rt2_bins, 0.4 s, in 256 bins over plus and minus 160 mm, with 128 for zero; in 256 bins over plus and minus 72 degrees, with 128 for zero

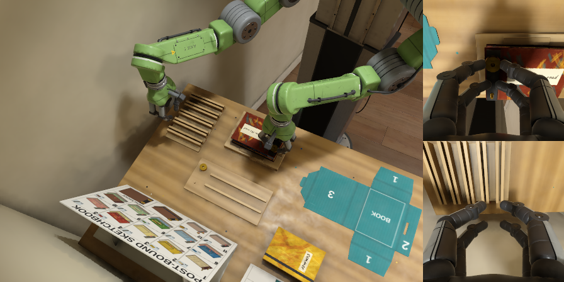R 499 -298 122, 0 0 -100, 98 21 0, 20, tips 19 -18 146, 18 18 147, -18 18 146, -18 -18 146. L 352 35 69, 0 0 -100, 19 -98 0, 19, tips 18 16 146, 18 -19 146, -18 -11 144, -18 11 144. Base. Camera 780 252 1014, -28 -36 -89, -66 75 -9

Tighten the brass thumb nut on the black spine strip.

0 128 128 128 128 128 128 216 128 128 128 128 128 128 128 128 128 128 128 128 130 139 127 128 128 48 245 128 129 129 128 125 129 128 125 129 128 130 129 128 128 128
